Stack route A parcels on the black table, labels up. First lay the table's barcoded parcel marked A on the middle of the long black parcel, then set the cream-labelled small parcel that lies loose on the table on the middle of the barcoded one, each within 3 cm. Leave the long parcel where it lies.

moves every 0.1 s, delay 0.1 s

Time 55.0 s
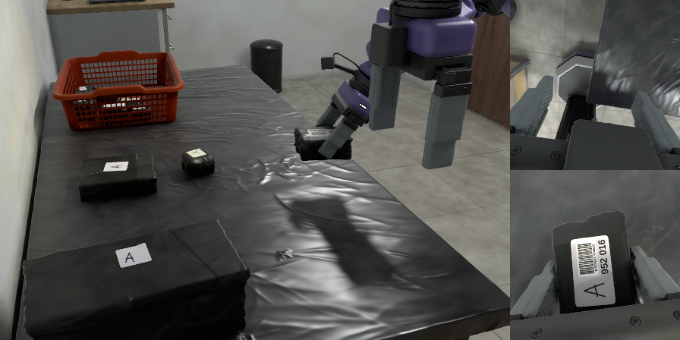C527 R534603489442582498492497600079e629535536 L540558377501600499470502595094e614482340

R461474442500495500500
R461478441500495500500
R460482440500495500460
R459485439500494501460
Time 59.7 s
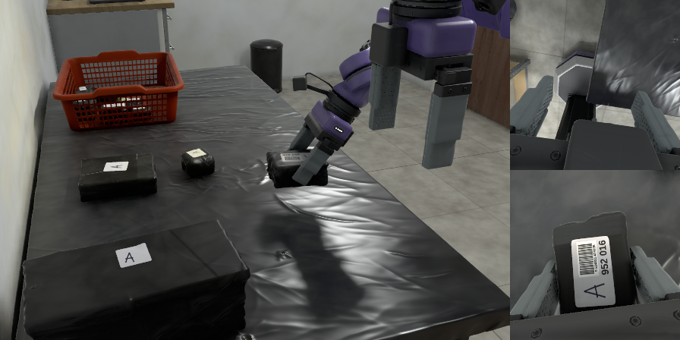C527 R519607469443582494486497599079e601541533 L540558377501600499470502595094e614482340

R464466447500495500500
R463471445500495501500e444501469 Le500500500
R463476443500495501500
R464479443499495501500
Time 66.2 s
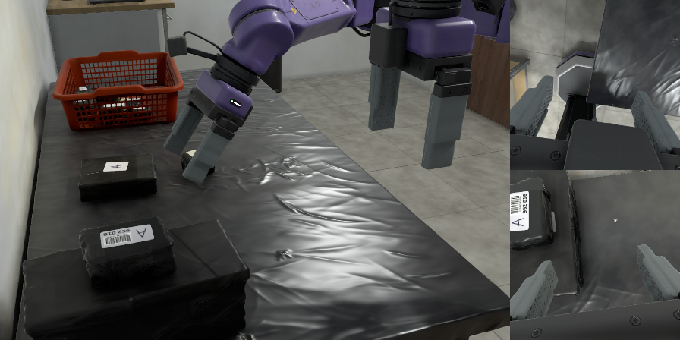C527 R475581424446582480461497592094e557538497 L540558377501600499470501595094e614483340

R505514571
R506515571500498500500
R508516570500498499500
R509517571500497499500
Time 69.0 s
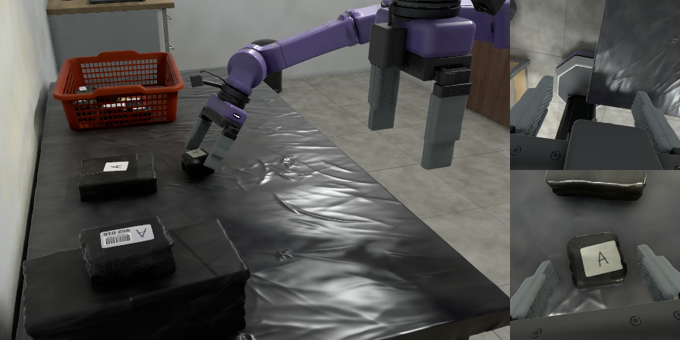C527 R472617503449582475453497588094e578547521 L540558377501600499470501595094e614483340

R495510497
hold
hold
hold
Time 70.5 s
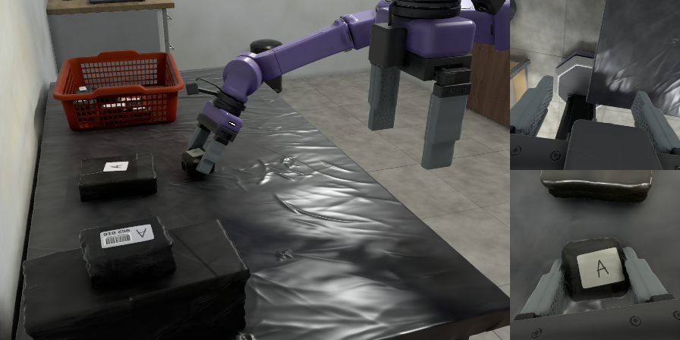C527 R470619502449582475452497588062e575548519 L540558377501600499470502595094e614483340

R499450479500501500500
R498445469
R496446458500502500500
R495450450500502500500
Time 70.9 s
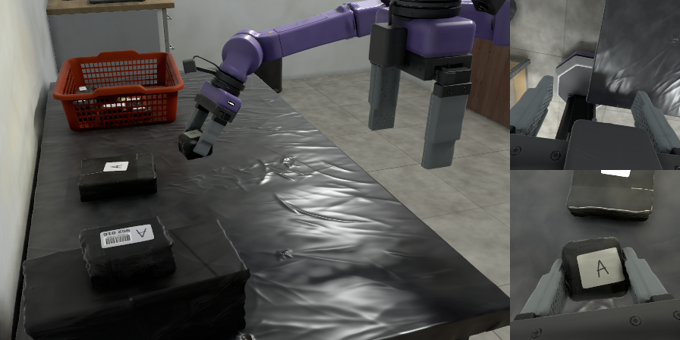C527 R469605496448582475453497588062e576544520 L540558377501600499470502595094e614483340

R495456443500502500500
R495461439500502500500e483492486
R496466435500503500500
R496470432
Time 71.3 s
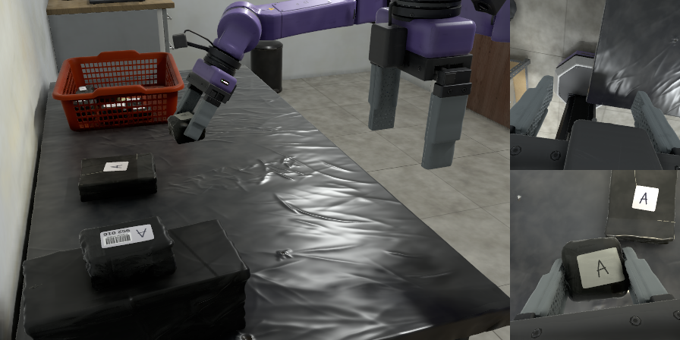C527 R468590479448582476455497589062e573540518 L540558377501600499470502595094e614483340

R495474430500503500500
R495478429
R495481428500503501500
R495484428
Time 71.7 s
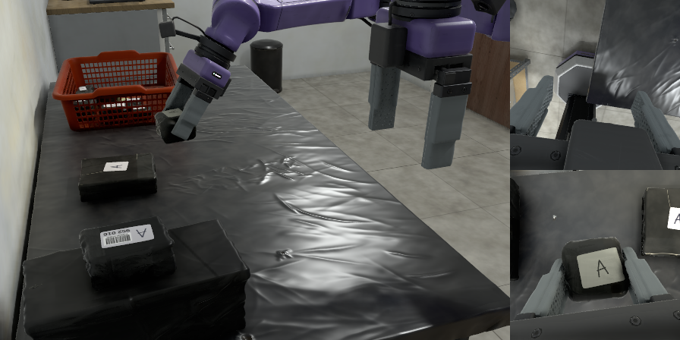C527 R466582458447582478458497591062e566538510 L540558377501600499470502595094e614483340

R495485428500503501500e474495458
R496486429
R497488429500503500500
R497490430
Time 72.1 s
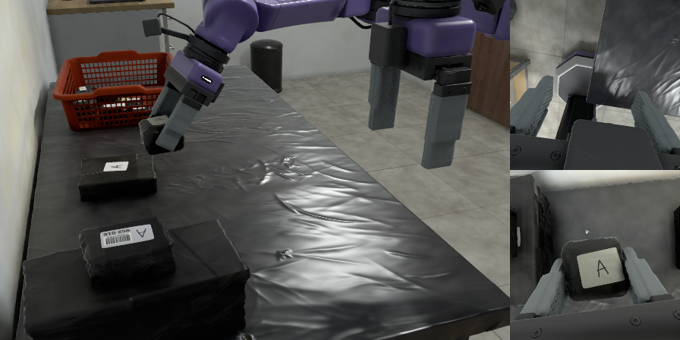C527 R464576432446582480460497592062e555535493 L540558377501600499470502595094e614482340

R496492430500503500500
R495494429
R495498430500502501500
R495502432
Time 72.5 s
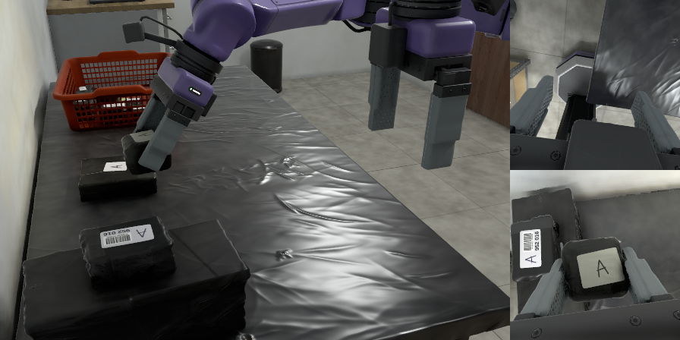C527 R463574412446582481463497593062e551533479 L540558377501600499470502595094e614482340

R496508440499501501500
R496513450
R497515464
R498515476
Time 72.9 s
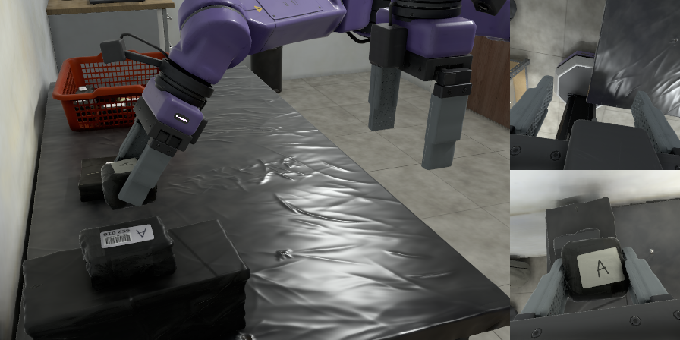C527 R461576392446582482464497593062e549534459 L540558376501600499470502595094e614482340

R499512487
R500508494
hold
hold
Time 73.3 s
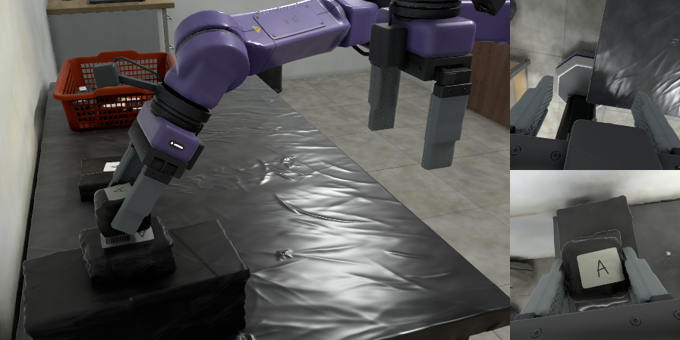C527 R461580386446582481464498593062e550536452 L540558376501600499470502595094e614482340

hold
R500500500
R500502500
R500505500
R501506499
R501507499
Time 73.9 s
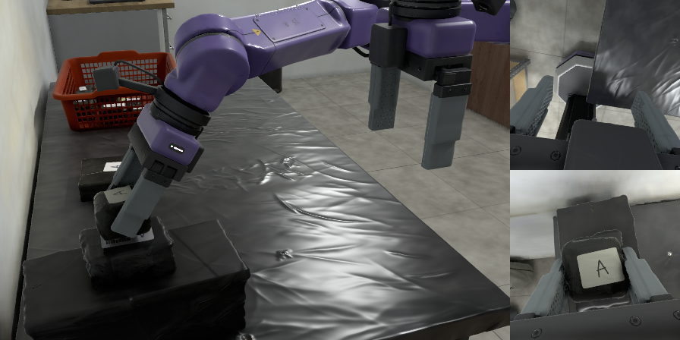C527 R461581386445582481464498593062e550537452 L540558377501600499470501595094e614482340

R501507499
R501507500
hold
hold
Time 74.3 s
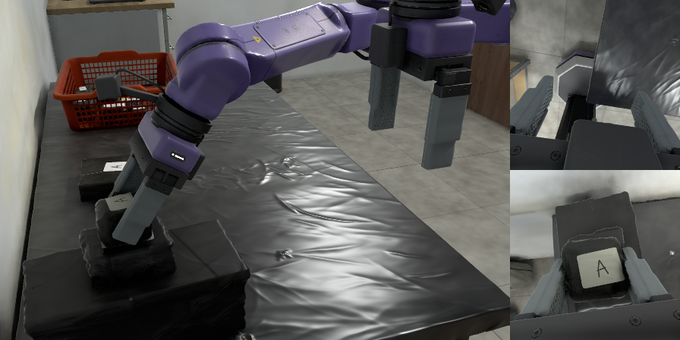C527 R461583386446582481464497593062e550538452 L540558376501600499470501595094e614482340

hold
R500502500500500500532
hold
hold
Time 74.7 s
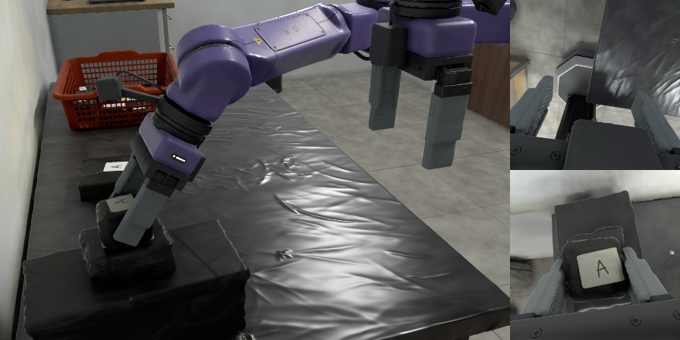C527 R461584386445582481464497593074e550538452 L540558377501600499470501595094e614482340

hold
hold
R503494501
R508487503
R514477506
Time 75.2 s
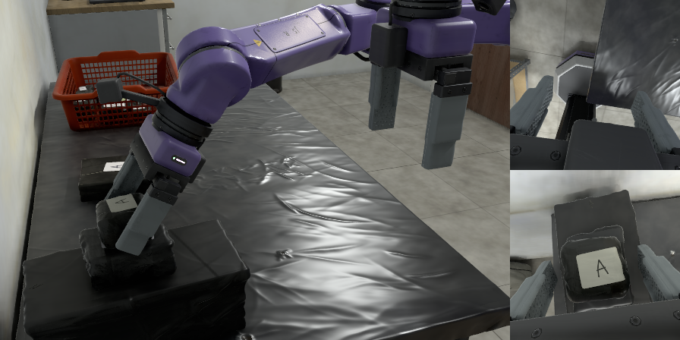C527 R461584386445582481464497593094e550538452 L540558377501600499470501595094e614482340

R521468508
R525462509
R528459509
R527461510
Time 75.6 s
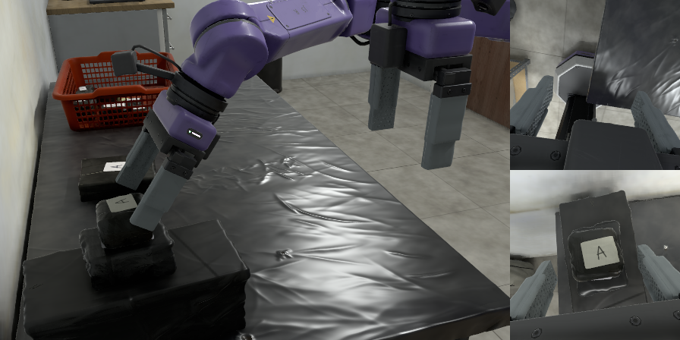C527 R466575388445581481464497593094e549533460 L540558377501600499470501595094e614482340

R524464509
R520470509
R515476507
R510484505
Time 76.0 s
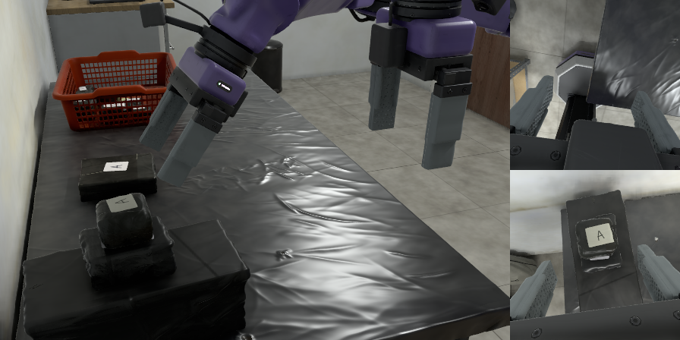C527 R475563391445581481464497593094e550525470 L540558377501600499470501595094e614482340

hold
R502496501
hold
hold
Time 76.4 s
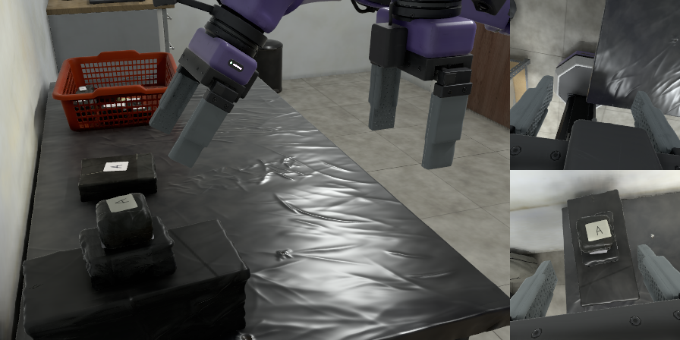C527 R477560392445582481464497593094e551524470 L540558377501600499470501595094e614482340

hold
R501500500
hold
hold
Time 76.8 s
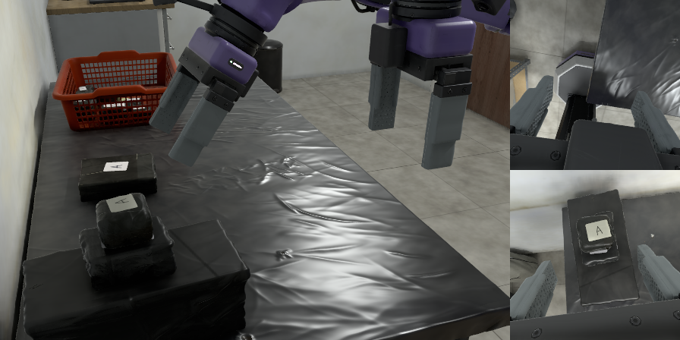C527 R477560392445582481464497593094e551524470 L540558377501600499470501595094e614482340

hold
hold
hold
hold
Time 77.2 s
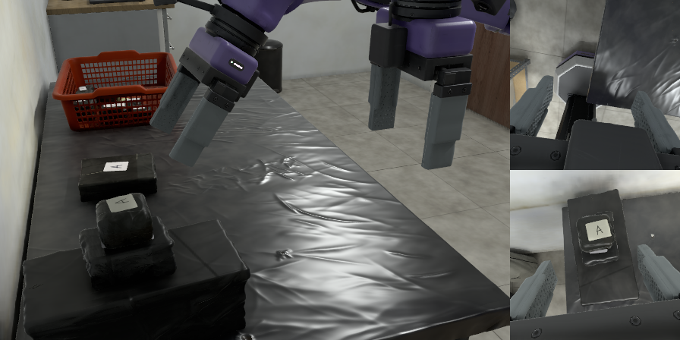C527 R477560392445582481464497593094e551524471 L540558377501600499470502595094e614482340

done
